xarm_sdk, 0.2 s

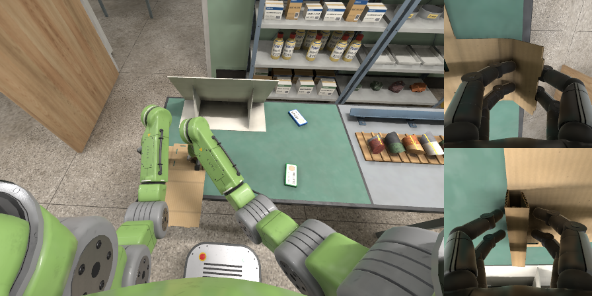R 487 111 882, 17 0 -99, -2 100 0, 43, tips 18 -29 147, 18 30 147, -18 29 147, -18 -29 147. L 489 327 884, -1 33 -94, -1 94 33, 17, tips 18 23 145, 18 -11 143, -18 -11 143, -18 14 144. Base. Head 4 58. Camera 100 4 1595, 53 4 -85, 7 -100 0
right.set_servo_cartesian([486.6, 111.2, 881.6, -179.9, 9.7, -178.7])
right.set_gripper_position(290)
right.move_thumb(18.1, -29.0, 146.7)
right.move_index(18.4, 30.0, 146.8)
right.move_middle(-18.4, 29.0, 146.7)
right.move_ring(-18.4, -28.5, 146.9)
left.set_servo_cartesian([488.7, 327.3, 884.0, 160.6, -0.2, -179.4])
left.set_gripper_position(116)
left.move_thumb(18.4, 22.5, 144.6)
left.move_index(18.4, -10.7, 143.5)
left.move_middle(-18.4, -10.6, 143.5)
left.move_ring(-18.4, 13.6, 143.6)
base.move(0.0, 0.0, 0.0)
head.move(4.1, 58.1)

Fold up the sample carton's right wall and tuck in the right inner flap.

right.set_servo_cartesian([485.8, 110.9, 873.8, -178.9, 9.9, -178.8])
right.set_gripper_position(395)
right.move_thumb(18.1, -29.0, 146.2)
right.move_index(18.4, 45.5, 149.6)
right.move_middle(-18.4, 28.6, 146.8)
right.move_ring(-18.4, -29.1, 146.4)
left.set_servo_cartesian([488.7, 326.0, 881.3, 160.4, -0.4, -179.4])
left.set_gripper_position(7)
left.move_thumb(18.4, 21.6, 144.1)
left.move_index(18.4, -7.2, 142.3)
left.move_middle(-18.4, -7.1, 142.2)
left.move_ring(-18.4, 10.0, 142.3)
base.move(0.1, -0.1, 0.0)
